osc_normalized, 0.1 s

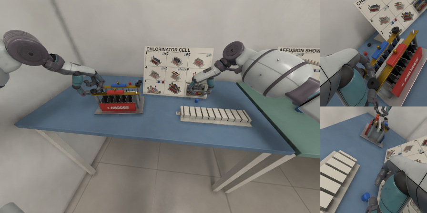R 834 15 56, 1 0 -100, -20 98 0, 19, tips 25 31 133, 25 86 135, 9 54 93. L 562 517 114, 0 -1 -100, -100 9 0, 11, tips 20 -36 134, 33 -78 135, 9 -56 87. Camera 258 31 414, 71 28 -65, 37 -93 0

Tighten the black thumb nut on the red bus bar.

[0.000, -0.002, 0.000, 0.000, 0.000, 0.000, 0.68, 0.000, 0.000, 0.000, 0.000, 0.000, 0.000, 0.000, 0.000, 0.000, 0.000, 0.000, 0.000, 0.000, 0.000, 0.000, 1.00, -0.007, -0.009, 0.000, 0.013, 0.009, 0.000, 0.000, 0.000, 0.000]
